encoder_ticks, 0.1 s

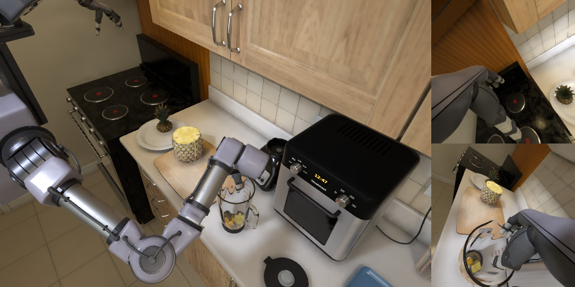R joints 18 64 102 92 -83 -37, 475 -463 1157, 0 0 -100, 61 79 0, 51, tips 15 14 125, 23 80 126, 5 80 125, -14 80 122, -35 80 109. L joints -23 143 73 -26 45 166, 592 425 1431, 0 0 -100, -100 0 0, 96, tips 15 12 123, 26 -105 124, 5 -106 125, -16 -106 122, -40 -102 103. Torso joints 657. Base. Camera 18 -826 1841, 53 53 -66, 69 -72 -2
2248,2782,3212,3092,1100,1625,51,15,14,125,23,80,126,5,80,125,-14,80,122,-35,80,109,1789,3676,2882,1758,2555,3934,96,15,12,123,26,-105,124,5,-106,125,-16,-106,122,-40,-102,103,657,0,0,2048

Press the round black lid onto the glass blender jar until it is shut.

2266,2789,3215,3102,1086,1636,50,15,14,125,24,80,126,5,79,125,-14,80,122,-35,80,109,1789,3676,2882,1758,2555,3934,96,15,12,123,26,-105,124,5,-106,125,-16,-106,122,-40,-102,103,657,0,0,2048
